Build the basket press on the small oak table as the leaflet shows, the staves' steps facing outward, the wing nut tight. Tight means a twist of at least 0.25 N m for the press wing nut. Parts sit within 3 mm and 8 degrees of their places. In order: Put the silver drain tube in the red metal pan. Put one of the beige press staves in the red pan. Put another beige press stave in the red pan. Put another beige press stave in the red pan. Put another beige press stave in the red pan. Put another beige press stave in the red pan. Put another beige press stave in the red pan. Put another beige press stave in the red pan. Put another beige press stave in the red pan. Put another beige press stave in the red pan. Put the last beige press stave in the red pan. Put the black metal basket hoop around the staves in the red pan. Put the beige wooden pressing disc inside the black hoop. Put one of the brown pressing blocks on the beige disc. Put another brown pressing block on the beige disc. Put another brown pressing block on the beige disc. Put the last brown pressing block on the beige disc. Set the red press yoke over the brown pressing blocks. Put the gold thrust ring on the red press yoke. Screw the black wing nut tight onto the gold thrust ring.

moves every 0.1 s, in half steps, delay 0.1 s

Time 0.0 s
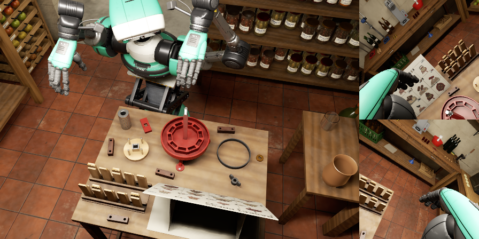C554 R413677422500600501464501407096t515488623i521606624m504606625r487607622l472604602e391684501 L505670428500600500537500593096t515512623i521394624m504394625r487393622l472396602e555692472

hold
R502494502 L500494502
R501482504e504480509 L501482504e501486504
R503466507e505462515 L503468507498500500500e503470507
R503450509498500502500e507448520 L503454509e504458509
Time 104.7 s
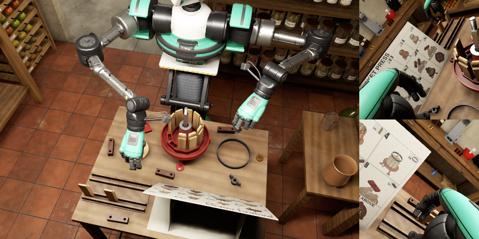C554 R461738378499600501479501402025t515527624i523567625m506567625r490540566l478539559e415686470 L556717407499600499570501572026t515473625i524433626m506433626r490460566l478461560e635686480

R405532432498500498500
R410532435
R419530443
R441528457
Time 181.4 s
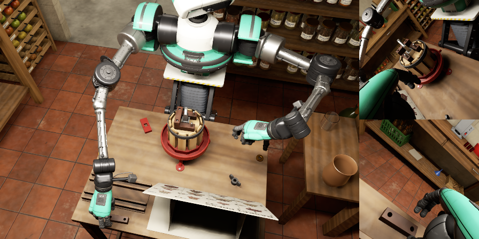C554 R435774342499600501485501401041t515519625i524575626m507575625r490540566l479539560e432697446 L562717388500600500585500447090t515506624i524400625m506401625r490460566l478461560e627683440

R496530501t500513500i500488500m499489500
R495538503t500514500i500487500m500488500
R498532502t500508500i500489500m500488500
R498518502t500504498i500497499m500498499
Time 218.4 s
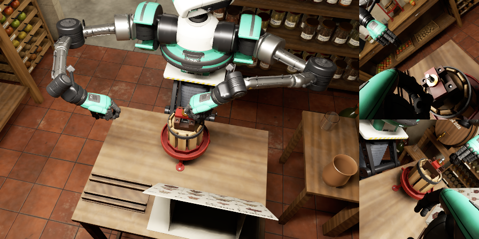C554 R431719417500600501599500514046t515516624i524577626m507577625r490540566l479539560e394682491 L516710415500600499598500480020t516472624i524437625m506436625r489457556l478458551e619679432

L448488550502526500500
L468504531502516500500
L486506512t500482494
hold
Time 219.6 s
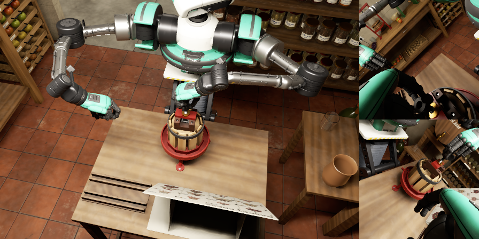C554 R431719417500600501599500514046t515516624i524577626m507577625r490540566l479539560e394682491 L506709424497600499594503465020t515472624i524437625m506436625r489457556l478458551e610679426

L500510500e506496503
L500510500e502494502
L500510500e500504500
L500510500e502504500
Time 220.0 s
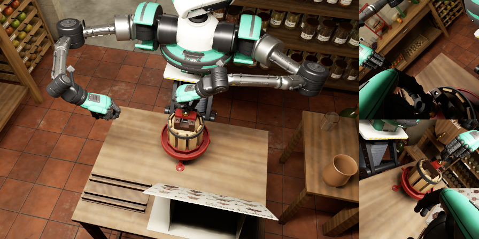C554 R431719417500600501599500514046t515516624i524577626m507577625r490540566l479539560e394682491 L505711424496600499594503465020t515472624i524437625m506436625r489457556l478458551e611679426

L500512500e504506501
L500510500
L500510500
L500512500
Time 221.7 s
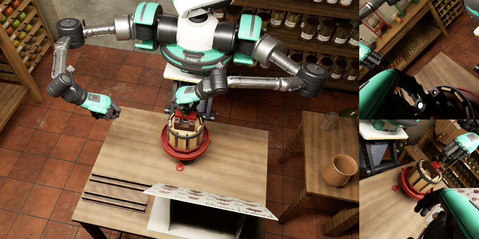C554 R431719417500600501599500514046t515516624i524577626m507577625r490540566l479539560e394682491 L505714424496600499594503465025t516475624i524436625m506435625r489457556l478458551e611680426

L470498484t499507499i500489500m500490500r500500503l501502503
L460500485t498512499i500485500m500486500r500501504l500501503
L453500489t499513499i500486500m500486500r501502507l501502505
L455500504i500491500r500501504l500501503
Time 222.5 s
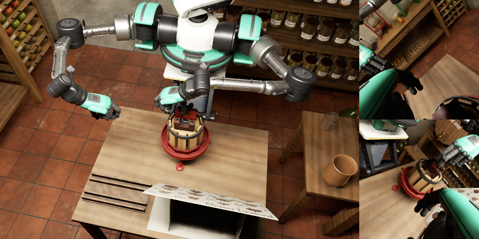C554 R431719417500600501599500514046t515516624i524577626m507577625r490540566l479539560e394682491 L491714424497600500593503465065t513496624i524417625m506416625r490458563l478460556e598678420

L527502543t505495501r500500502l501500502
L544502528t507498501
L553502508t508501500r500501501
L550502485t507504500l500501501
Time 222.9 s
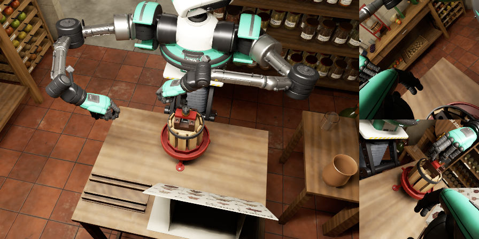C554 R431719417501600501599499513046t515516624i524577626m507577625r490540566l479539560e394681491 L495713432496600499593503464055t511486624i524417625m506416625r490459566l479460559e602677422

L539500466t504505500r500501500
L518500455t501505500
L497500451t499505500
L477502459t497503500e474494487
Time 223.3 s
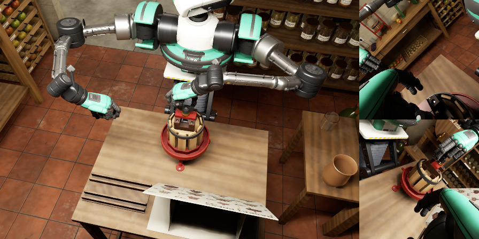C554 R431719417500600500599500514046t515516624i524577626m507577625r490540566l479539560e394681491 L502714427496600499594504465058t520489625i524417625m506416625r490460566l478461560e608680425

L463500471t496502500
L455500492t494500500
L453500510t494498500
L464500530t495496500
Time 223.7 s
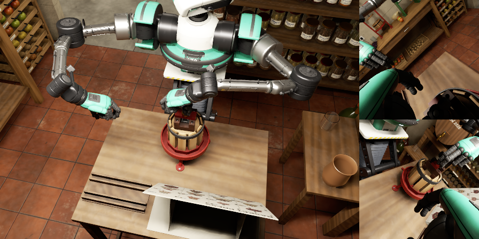C554 R431719417500600501599500514046t515516624i524577626m507577625r490540566l479539560e394681491 L496714421496600500594503465064t518495624i524417625m506416625r490460566l478461560e602679421

L478500543t497495500
L499500549t499494500
L518500546t502494500
L536500535t505496500
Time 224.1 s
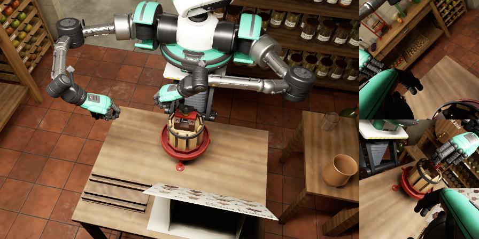C554 R431719417500600501599500514046t515516624i524577626m507577625r490540566l479539560e394681491 L491714428496600499593503465061t509492624i524417625m506416625r490460566l478461560e598678420

L547500519t507499500e545498520
L552502495t508502501
L547502474t507506501
L528500458t504507501
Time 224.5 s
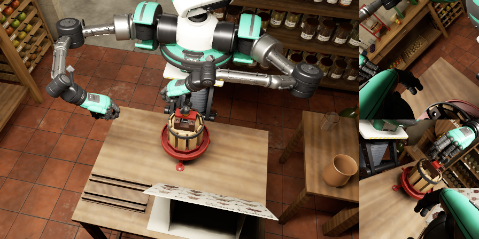C554 R431719417500600501599499513046t515516624i524577626m507577625r490540566l479539560e394682491 L499714432496600499593503464053t515484624i524417625m506416625r490460566l478461560e606678423

L509502451t501506500
L484502454t498505500
L468502464t496504500
L456500484
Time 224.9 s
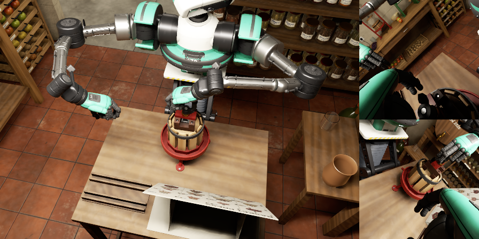C554 R431719417500600500599500514046t515516624i524577626m507577625r490540566l479539560e394682491 L501714423496600500594504465060t521491625i524417625m506416625r490460566l478461560e607680424

L453500502t494500499e459490482
L459500523t495497499e466486488
L471500537t496495499e477486494
L489498547t498493500
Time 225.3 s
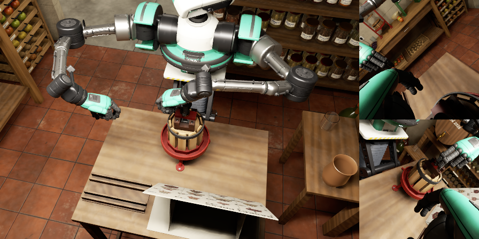C554 R431719417500600501599500514046t515516624i524577626m507577625r490540566l479539560e394682491 L493715422497600500594503465065t515497624i524417625m506416625r490460566l478461560e599679420

L509498548t501493500
L531502540t503494501
L544502526t506497501
L550502503t507501501
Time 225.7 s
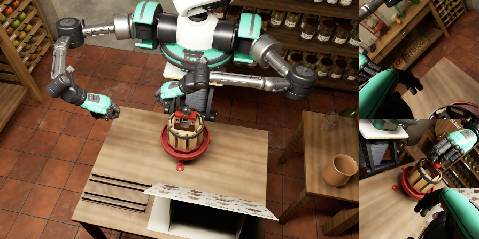C554 R431719417500600501599499514046t515516624i524577626m507577625r490540566l479539560e394681491 L493714431496600499593503464056t509488623i524417625m506416625r490460566l478461560e600677421

L550502485t507505501
L537502464t504507501
L519502453t502507500
L495500450t500506500
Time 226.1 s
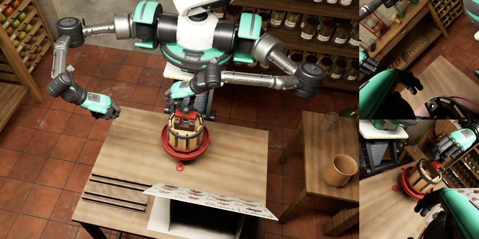C554 R431719417500600500599500514046t515516624i524577626m507577625r490540566l479539560e394681491 L502714429496600499593503465055t518487625i524417625m506416625r490460566l478461560e608680425

L475500459t498504500e470498484
L460500474t496503500e459492480
L453500491t495501500e455492480
L455498514t494498499e464490485
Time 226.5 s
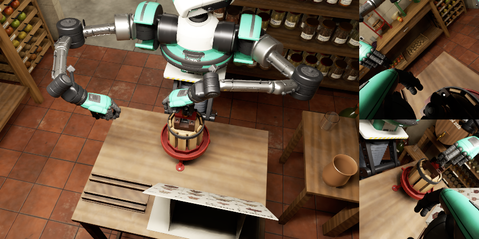C554 R431719417500600501599500514046t515516624i524577626m507577625r490540566l479539560e394682491 L498715421496600500594503465063t520494625i524417625m506416625r490460566l478461560e604680422

L466502532t495496499e473488491
L482498545t497494500e490488498
L501502551t500493500
L522498545t503493501
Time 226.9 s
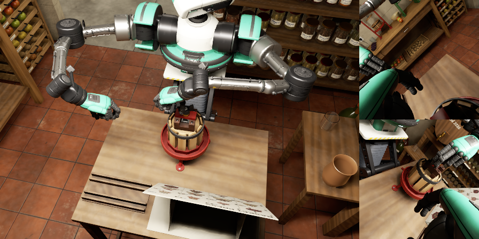C554 R431719417500600501599500514046t515516624i524577626m507577625r490540566l479539560e394682491 L491715426496600499594503465064t510495624i524417625m506416625r490460566l478461560e598678420

L539502533t506496501
L548502513t506499501
L550502493t507502500
L542500471t505505500
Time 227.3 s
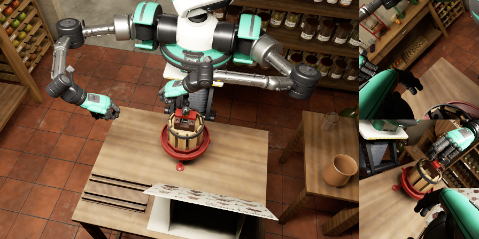C554 R431719417500600501599499513046t515516624i524577626m507577625r490540566l479539560e394682491 L497715432496600499593503464053t513484624i524417625m506416625r490460566l478461560e604678422

L526500458t503506500
L505502452t501506500
L488502455t499505500e483500491
L485500471t497504500e483496491
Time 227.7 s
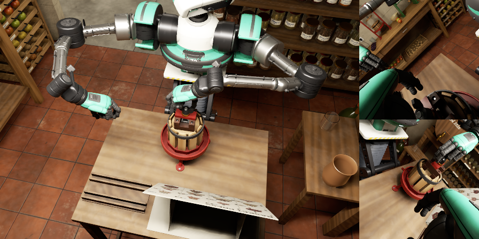C554 R431719417500600500599500514046t515516624i524577626m507577625r490540566l479539560e394682491 L502715425496600499594504465057t520489624i524417625m506416625r490460566l478461560e608681424

Lt495503500e492494497
Lt494501500
L502498500t494499500
Lt495497500
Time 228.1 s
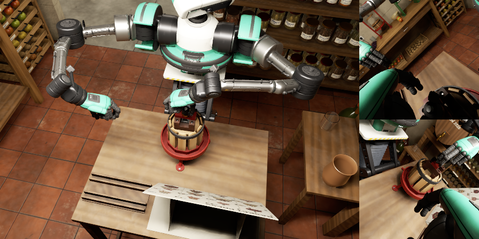C554 R431719417500600500599500514046t515516624i524577626m507577625r490540566l479539560e394682491 L500715421496600499594503465063t518494624i524417625m506416625r490460566l478461560e606680423

L498500500t496497499
L494500499t496497499
L491500496t497497499
L489500496t498496500
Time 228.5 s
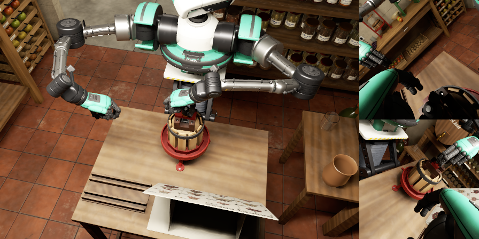C554 R431719417500600501599500514046t515516624i524577626m507577625r490540566l479539560e394682491 L500715421496600499594503465062t514493624i524417625m506416625r490460566l478461560e606680423

L486498497
L486498497
L488500498t499496500
L488500500
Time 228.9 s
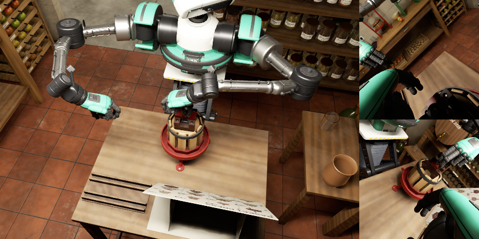C554 R431719417500600501599500514046t515516624i524577626m507577625r490540566l479539560e394682491 L498715421496600499594503465060t514492624i524417625m506416625r490460566l478461560e604679422

L487500502
L487500502t500496501
L487500502
L487498504
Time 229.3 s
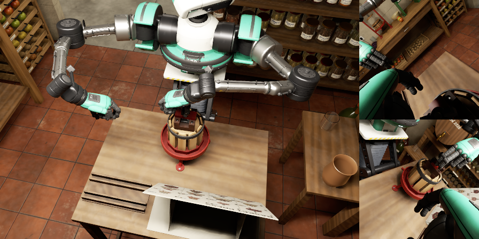C554 R431719417500600501599500514046t515516624i524577626m507577625r490540566l479539560e394682491 L495715421496600499594503465060t513491624i524417625m506416625r490460566l478461560e601679421

L489498506t501496500
L488500508
L488500510t502493500
L488500512t502491500
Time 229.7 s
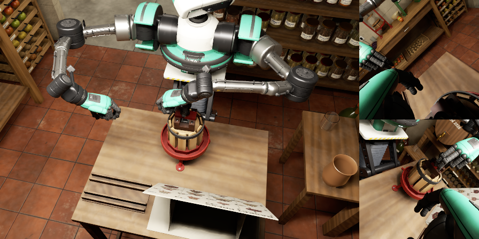C554 R431719417500600501599500514046t515516624i524577626m507577625r490540566l479539560e394682491 L494715421496600499594503465063t513495625i524417625m506416625r490460566l478461560e600679420

L489498514t502490500
L489498516t503489500
L491498517t504487500
L491500517t505486500
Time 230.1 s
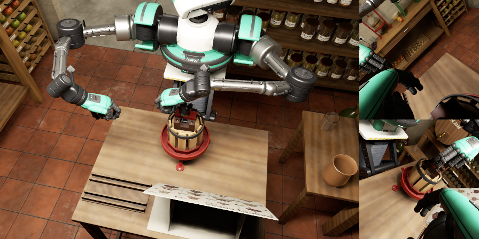C554 R431719417500600501599500514046t515516624i524577626m507577625r490540566l479539560e394682491 L492715423496600499594503465065t512496624i524417625m506416625r490460566l478461560e598679420

L492498519t506484500
L494498521t508483500
L494498521t509482499
L496498524t511481499
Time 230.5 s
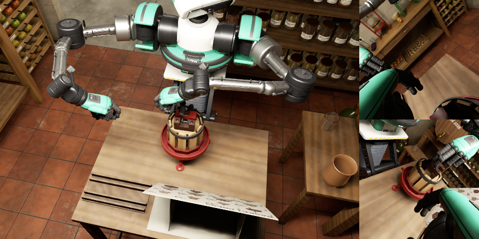C554 R431719417500600501599500514046t515516624i524577626m507577625r490540566l479539560e394682491 L491715425496600499593503464065t509496624i524417625m506416625r490460566l478461560e598679420

L497498526t512481499
L499498526t514481499
L501498529t516481499
L502496531t518480499
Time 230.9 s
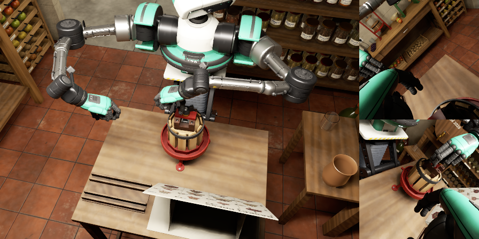C554 R431719416500600501599500514046t515516624i524577626m507577625r490540566l479539560e394682491 L492715426496600499593503464062t507494623i524417625m506416625r490460566l478461560e598679420

L499498508500500500500t520481500
Lt522481500
Lt521482499
hold
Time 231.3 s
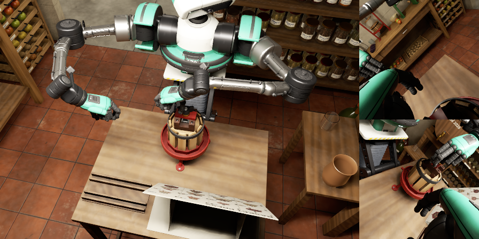C554 R431719416500600501599500514046t515516624i524577626m507577625r490540566l479539560e394682491 L492715425496600499593503463058t512490624i524417625m506416625r490460566l478461560e598679420

Lt519483498
Lt519484498
Lt519484498
L502498513t519490499i500494500m500495500
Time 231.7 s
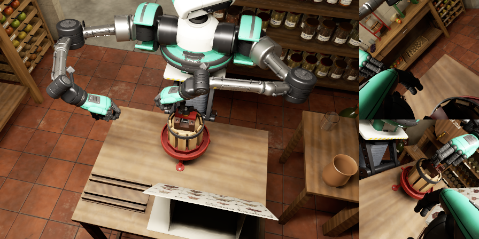C554 R431719416500600501599500514046t515516624i524577626m507577625r490540566l479539560e394682491 L492715425496600498593503463058t513489624i524417625m506416625r490460566l478461560e598679420

L506496501t520497501i500489500m500489500
L509488496t520500501
L511478496t518504500
L511460498t515508499
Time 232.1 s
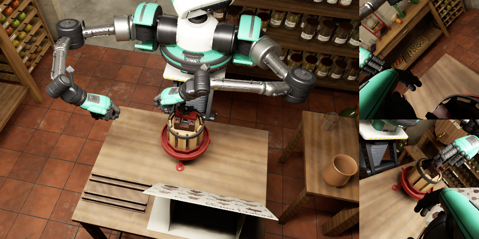C554 R431719417500600501599499513046t515516624i524577626m507577625r490540566l479539560e394682491 L492714423496600499593504463066t520487626i524407625m506406625r490460566l478461560e599679420

L510444502t512511499
L519448508t510513498
L533464508t496508499e526484513
L557472508t485504500e546492525
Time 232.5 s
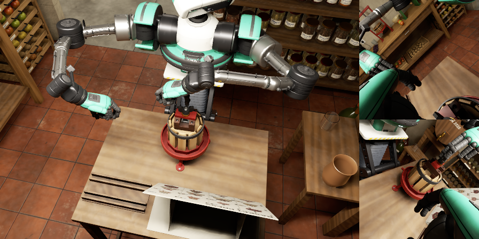C554 R431719417500600501599500514046t515516624i524577626m507577625r490540566l479539560e394682491 L495705423496600499593504464078t532498625i524406625m506406625r490460566l478461560e600677421

L585468511501500496500t487501500e570496537
L605464513t489500500e581504547
L615458517501500496500e581500557
L614458519503500496500
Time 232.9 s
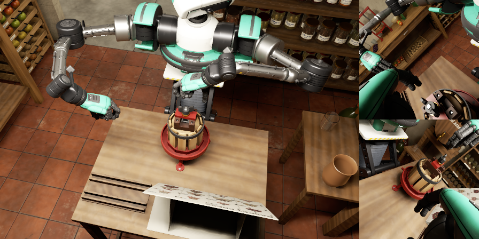C554 R431719417500600501599499514046t515516624i524577626m507577625r490540566l479539560e394682491 L513698425497600499593502464080t517501625i524406625m506406625r490460566l478461560e613676428

L609460518503500496500
L587466514
L561476509501500496500
L536486504
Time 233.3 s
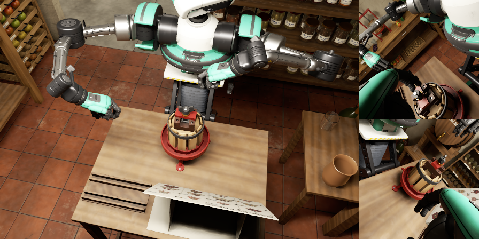C554 R431719417500600501599500513046t515516624i524577626m507577625r490540566l479539560e394682491 L534691429498600499593502464080t515501625i524406625m506406625r490460566l478461560e627678441

hold
hold
L500500500
hold
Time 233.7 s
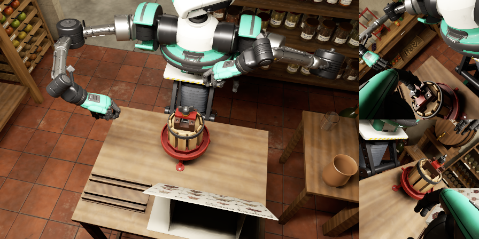C554 R431719417500600501599500514046t515516624i524577626m507577625r490540566l479539560e394682491 L537689429499600499593500464080t515501625i524406625m506406625r490460566l478461560e629678443

hold
hold
hold
hold
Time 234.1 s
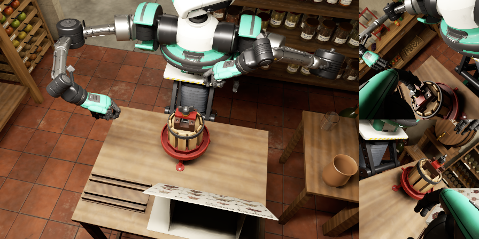C554 R431719417500600501599500514046t515516624i524577626m507577625r490540566l479539560e394682491 L537690429499600499593500464080t515501625i524406625m506406625r490460566l478461560e629678443

hold
hold
hold
hold
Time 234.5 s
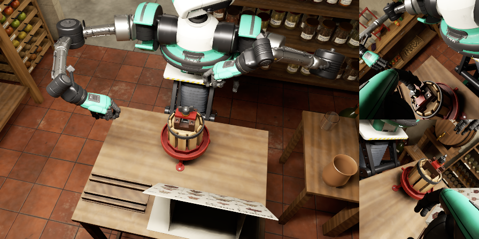C554 R431719417500600501599500514046t515516624i524577626m507577625r490540566l479539560e394682491 L537690429500600499593500464080t515501625i524406625m506406625r490460566l478461560e629678443

done
